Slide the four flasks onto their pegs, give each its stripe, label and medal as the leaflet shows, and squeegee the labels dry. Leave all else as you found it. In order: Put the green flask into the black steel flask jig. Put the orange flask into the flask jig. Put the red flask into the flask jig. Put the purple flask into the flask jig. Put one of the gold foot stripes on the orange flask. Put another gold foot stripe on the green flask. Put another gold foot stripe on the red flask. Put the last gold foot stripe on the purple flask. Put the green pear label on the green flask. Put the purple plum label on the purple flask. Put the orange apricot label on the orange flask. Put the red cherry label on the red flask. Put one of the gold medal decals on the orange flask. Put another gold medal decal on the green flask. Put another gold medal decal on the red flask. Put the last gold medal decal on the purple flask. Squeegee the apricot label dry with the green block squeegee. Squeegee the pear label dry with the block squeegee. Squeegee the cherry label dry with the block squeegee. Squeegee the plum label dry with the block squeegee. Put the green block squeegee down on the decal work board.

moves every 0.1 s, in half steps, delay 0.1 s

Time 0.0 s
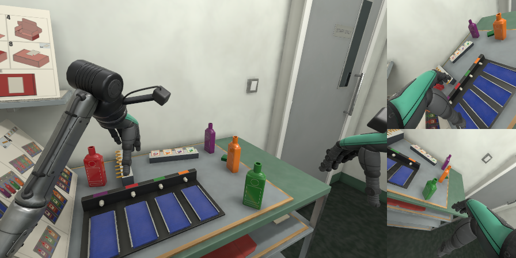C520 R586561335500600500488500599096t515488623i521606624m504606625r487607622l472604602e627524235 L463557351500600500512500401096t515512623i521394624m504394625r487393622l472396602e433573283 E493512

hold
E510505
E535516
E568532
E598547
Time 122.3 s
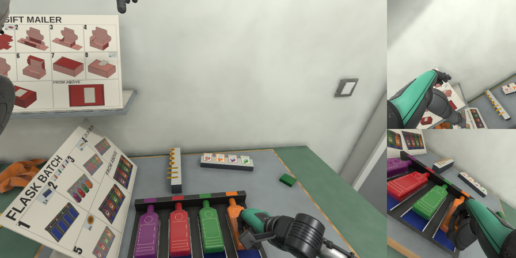C530 R537633323483599499481497598000t517539606i519550607m507544568r490541560l479540554e614587242 L468491362498598521510521403096t515512623i521394624m504394625r487393622l472396602e438518292 E494529

R500500502500492502500
R500500502500494502500
R498500500500494500500
R498500500500494500500
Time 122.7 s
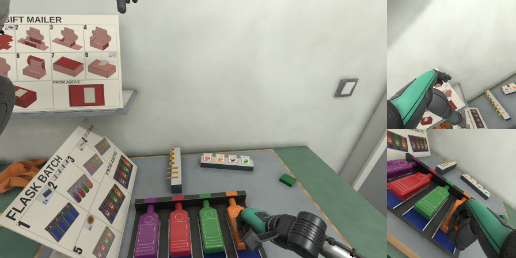C530 R537633323482598498476497597000t517539606i519550607m507544568r490541560l479540554e615585243 L468491362498598521510521403096t515512623i521394624m504394625r487393622l472396602e438518292 E494529

hold
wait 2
R500500500
R498502500
hold
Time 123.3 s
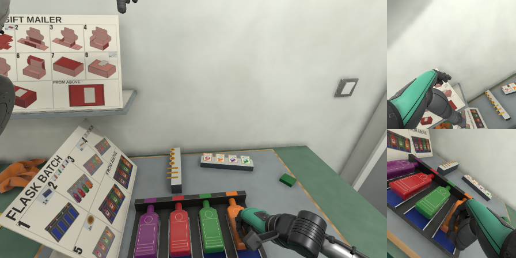C530 R536633323482598498473497596000t517539606i519550607m507544568r490541560l479540554e615585243 L468491362498598521510521403096t515512623i521394624m504394625r487393622l472396602e438518292 E494529

hold
hold
hold
Rt500501500i500501500m500500502r500500502l500500502
Rt500499500i500502500m500499503r500498503l500499504
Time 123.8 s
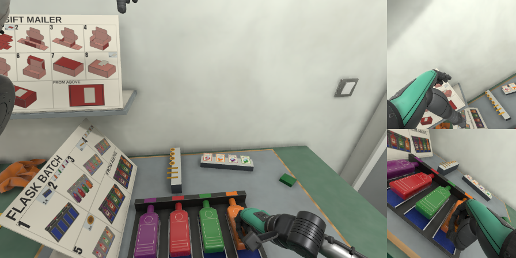C530 R536633323482598498473497596000t517539606i519550607m507544568r490541560l479540554e615585243 L468491362498598521510521403096t515512623i521394624m504394625r487393622l472396602e438518292 E494529

Rt500494501i499507500m500499504r500498503l500499504
Rt500496500r500499503
Rm500500502
Rm499501502
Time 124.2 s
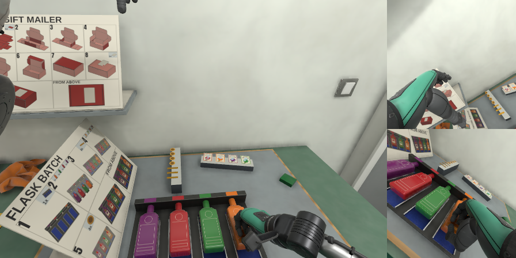C530 R536633323482598498473497596000t517535607i519557608m507543572r490539564l479539559e615585243 L468491362498598521510521403096t515512623i521394624m504394625r487393622l472396602e438518292 E494529

Rr500501501
hold
hold
hold
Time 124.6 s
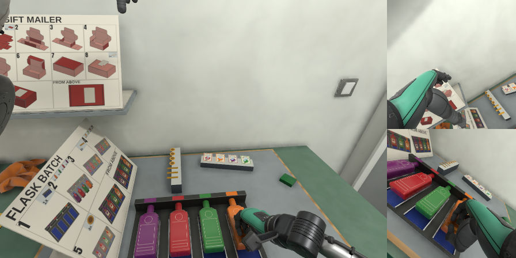C530 R536633323482598498473497596001t517535606i518558608m506544574r490540565l479539559e615585243 L468491362498598521510521403096t515512623i521394624m504394625r487393622l472396602e438518292 E494529

hold
hold
Rt501499500
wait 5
Rt499500500
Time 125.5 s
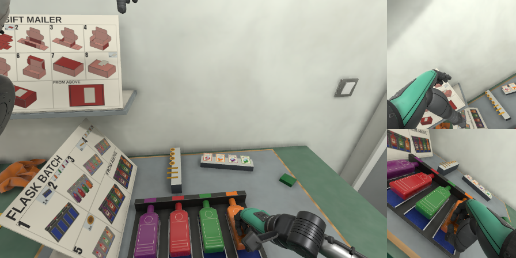C530 R536633323482598498473497596002t518534606i518558608m506544574r490540565l479539559e615585243 L468491362498598521510521403096t515512623i521394624m504394625r487393622l472396602e438518292 E494529

Rt499501500
hold
R500500500
R502500502
R502502502t500500501
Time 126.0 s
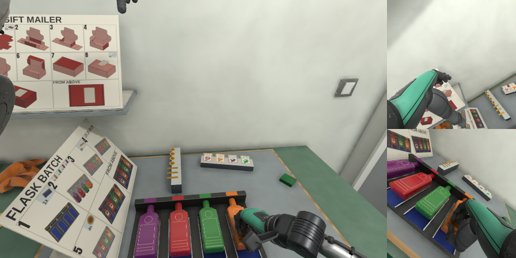C530 R536634323482598498473497596001t517535606i518558608m506544574r490540565l479539559e615585243 L468491362498598521510521403096t515512623i521394624m504394625r487393622l472396602e438518292 E494529

R500502502
R500502502
hold
hold
